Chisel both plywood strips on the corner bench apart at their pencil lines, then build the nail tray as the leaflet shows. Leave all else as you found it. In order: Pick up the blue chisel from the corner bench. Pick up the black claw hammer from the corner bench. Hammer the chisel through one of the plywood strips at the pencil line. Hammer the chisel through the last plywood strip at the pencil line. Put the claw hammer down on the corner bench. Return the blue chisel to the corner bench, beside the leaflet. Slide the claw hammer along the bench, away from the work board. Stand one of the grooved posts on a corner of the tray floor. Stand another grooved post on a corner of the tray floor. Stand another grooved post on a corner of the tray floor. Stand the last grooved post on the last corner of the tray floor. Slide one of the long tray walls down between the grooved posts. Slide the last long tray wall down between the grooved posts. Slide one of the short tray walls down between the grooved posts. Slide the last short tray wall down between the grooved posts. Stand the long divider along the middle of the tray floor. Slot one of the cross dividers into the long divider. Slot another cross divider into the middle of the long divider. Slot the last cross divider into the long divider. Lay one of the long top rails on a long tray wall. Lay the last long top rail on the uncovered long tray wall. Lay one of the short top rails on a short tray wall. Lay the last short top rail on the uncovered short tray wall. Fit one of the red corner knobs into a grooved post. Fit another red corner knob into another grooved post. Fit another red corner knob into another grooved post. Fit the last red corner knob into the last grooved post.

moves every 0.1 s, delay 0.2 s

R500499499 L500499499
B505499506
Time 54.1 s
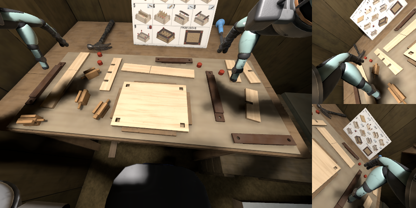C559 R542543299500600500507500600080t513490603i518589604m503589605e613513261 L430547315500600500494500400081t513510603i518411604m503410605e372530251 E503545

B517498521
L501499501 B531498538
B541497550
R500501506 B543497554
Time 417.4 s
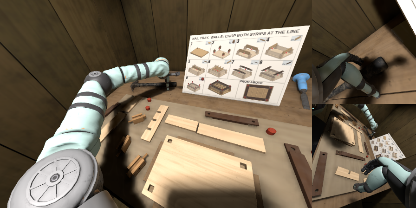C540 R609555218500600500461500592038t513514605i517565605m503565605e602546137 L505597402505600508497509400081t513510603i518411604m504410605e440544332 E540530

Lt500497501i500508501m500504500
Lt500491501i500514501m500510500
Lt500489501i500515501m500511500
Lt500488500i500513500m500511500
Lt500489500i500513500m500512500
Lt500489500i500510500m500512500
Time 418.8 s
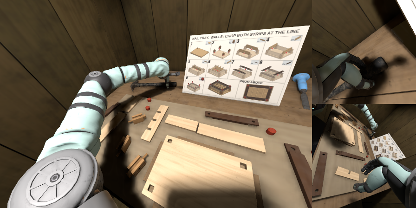C540 R609555218500600500461500592038t513514605i517565605m503565605e602546137 L505597402505600508497509400035t513484604i517438605m504436605e440544332 E540530

hold
Li500499500
L499497499501500499500
L499493498503500499500
L498486498505500500500e499492499
L497478498507500500500m499502499
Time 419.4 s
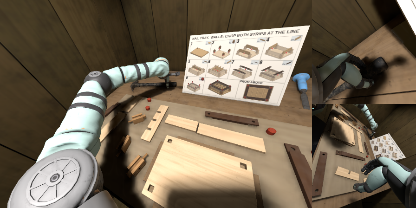C540 R609555218500600500461500592038t513514605i517565605m503565605e602546136 L505596401506599510497510401036t513485604i517437605m504436606e439544332 E540530

L491475500508500500500
L480481504505502501500m499500500
L468489508500505502500
L458497511496507502500m500499500
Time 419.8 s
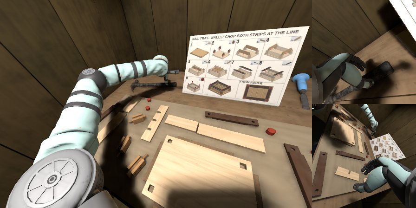C540 R609555218500600500461500592038t513514605i517565605m503565605e602546137 L502588402506598520496520402035t513485604i517437605m503437605e434540330 E540530

L452501512493507502500
L450502513492507502500
L451502513493507503500
L454502512493507503500
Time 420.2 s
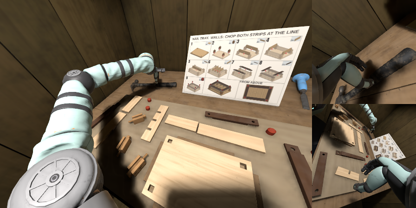C540 R609555218500600500461500592038t513514605i517565605m503565605e603546137 L481588408504599511484511402035t513485604i517437605m503437605e424539326 E540530

L460501510494506502500
L471500507496504502500
L482500504497503501500
L492499501
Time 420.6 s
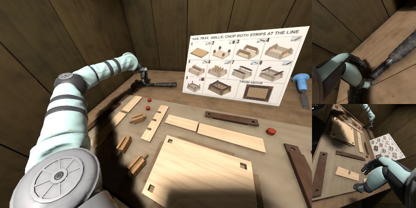C540 R609555218500600500461500592038t513514605i517565605m503565605e603546137 L465589412501600502476503403035t513485604i517437605m503436605e420540325 E540530

hold
hold
L498503499500500501500
L497509500
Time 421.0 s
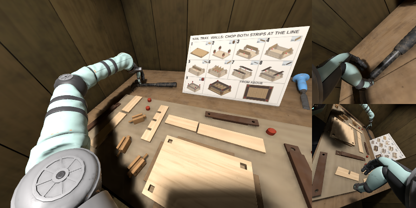C540 R609555218500600500461500592038t513514605i517565605m503565605e603546137 L462589413501600500474500403035t513485604i517437605m503436605e420540325 E540530

L497511500500501501500
L498510500
L499509499
L500508498
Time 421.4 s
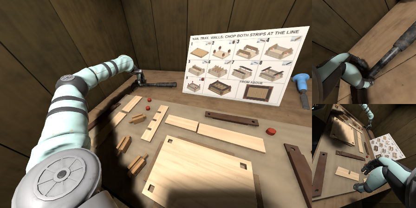C540 R609555218500600500461500592038t513514605i517565605m503565605e603546137 L461594413499600500473500404035t513485604i517437605m503436605e421542326 E540530

L500504499
L500500499
hold
hold
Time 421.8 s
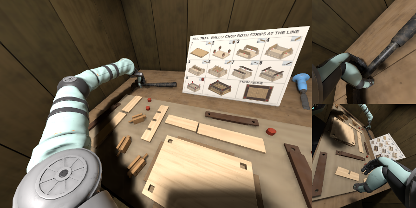C540 R609555218500600500461500592038t513514605i517565605m503565605e603546137 L461597413499600500473500404035t513485604i517437605m503436605e421543326 E540530

Lt500498500i500502500m501502500
Lt500495500i500504500m501504500
Li500504500m500504500
Lt500496500i500504500m500504500
Lt500496500i500504500m500504500
Lt500496500i500504500m500504500
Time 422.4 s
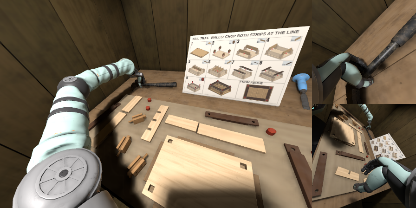C540 R609555218500600500461500592038t513514605i517565605m503565605e603546137 L461597413499600500473500404027t513480604i517441605m503440605e420543326 E540530

Lt500496500i500504500m500504500
Lt500496500i500504500m500504500
Lt500496500i500499500m500504500
Lt499500500i500501500m500499500
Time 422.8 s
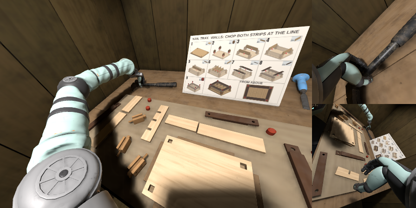C540 R609555218500600500461500592038t513514605i517565605m503565605e603546137 L461597413499600500473500404019t513476604i517445605m504445605e421543326 E540530

Lt500490497i500507498m500503499
Lt502480492i500515495m500507497
Lt503472488i499519493m500510496
Lt503474488
Lt503474488i499518493m500510496
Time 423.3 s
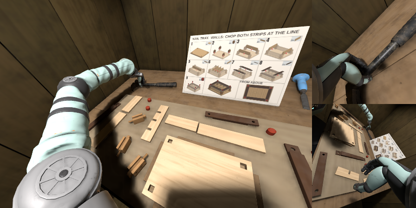C540 R609555218500600500461500592038t513514605i517565605m503565605e603546136 L461597413499600500473500404015t513474604i517447605m503446605e420543326 E540530

hold
Lm501510496
hold
hold
hold
L500496499
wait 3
L500496498500498500500
L502495497501495500500
L504494496501491500500
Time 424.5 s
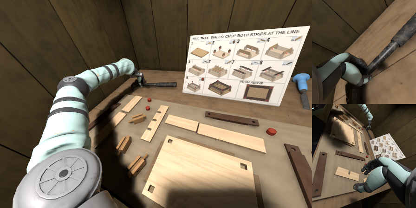C540 R609555218500600500461500592038t513514605i517565605m503565605e603546136 L461597413500600500475500403014t513473604i518447605m504446605e421543325 E540530

L506493495500488500500
L507493494500487500500e508493503
L508493494500486500500e508494502
L508493493500485500500
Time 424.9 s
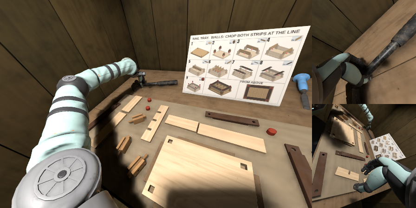C540 R609555218500600500461500592038t513514605i517565605m503565605e603546136 L463596412500600500491500400015t513473604i518447605m504446605e422541326 E540530

L508494493500485500500
L508493495500485500500
L508495494500485500500
L508496494500485500500
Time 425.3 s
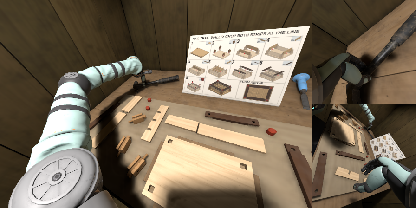C540 R609555218500600500461500592038t513514605i517565605m503565605e603546136 L466595410500600500511500401014t513473604i518447605m504446605e425540327 E540530

L507496494500486501500
L507496494500486501500
L508495494500485500500
L508496493500485500500
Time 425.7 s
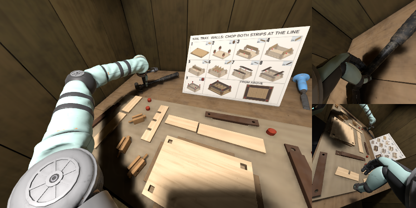C540 R609555218500600500461500592038t513514605i517565605m503565605e603546136 L470595408499600500535500406014t513473604i518447605m504446605e430540329 E540530

L508496493500485500500
L507496494501485500500
L508496494501486501500
L508496494500486500500
